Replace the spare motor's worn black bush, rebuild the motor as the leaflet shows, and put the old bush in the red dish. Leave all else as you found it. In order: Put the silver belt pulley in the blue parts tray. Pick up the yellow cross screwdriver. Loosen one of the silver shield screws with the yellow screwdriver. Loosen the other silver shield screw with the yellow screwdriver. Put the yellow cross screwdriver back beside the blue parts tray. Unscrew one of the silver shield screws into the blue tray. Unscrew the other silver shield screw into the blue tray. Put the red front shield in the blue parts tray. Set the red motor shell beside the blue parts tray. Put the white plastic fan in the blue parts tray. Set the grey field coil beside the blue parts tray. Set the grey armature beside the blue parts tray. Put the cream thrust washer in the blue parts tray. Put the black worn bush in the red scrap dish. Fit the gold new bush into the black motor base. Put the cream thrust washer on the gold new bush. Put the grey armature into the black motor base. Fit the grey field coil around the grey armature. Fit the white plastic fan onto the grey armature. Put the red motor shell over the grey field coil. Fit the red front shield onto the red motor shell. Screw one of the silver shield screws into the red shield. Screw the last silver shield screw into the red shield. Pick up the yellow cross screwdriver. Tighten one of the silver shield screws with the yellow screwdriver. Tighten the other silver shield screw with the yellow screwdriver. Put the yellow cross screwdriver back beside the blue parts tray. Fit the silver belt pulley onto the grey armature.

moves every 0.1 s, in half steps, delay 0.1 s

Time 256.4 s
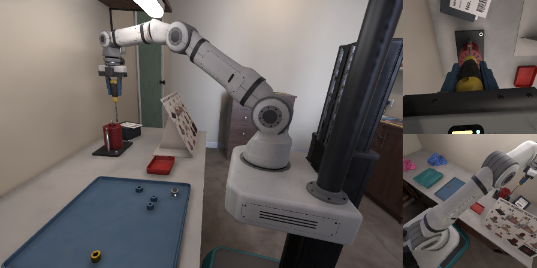C519 R399533473500600500600500500033e482473432

R500506498
R500504500
R500504500
R500504500
R500506500
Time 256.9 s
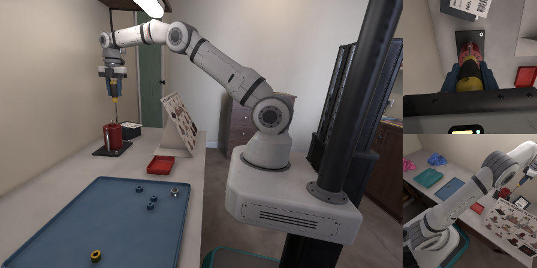C519 R399534473500600501600500500033e482473432

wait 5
R500506500
R500508500
hold
R498510500500488498500
R498510500500468498500
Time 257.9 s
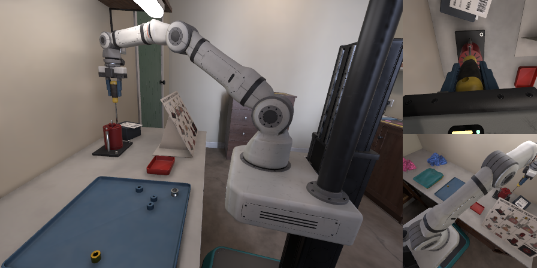C519 R399534473500600501600500503033e481474432

R502510500500450500500
R500510502498444500500
R502510502498442500500
R498510500500442498500
R502510498502442500500
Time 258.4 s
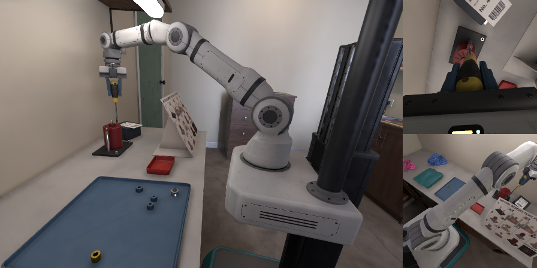C519 R399534474499600500588500547033e482473432

R498510500500442498500
R498510500500442498500
R498510500500442498500
R500510500500442500500
R502510500500442500500
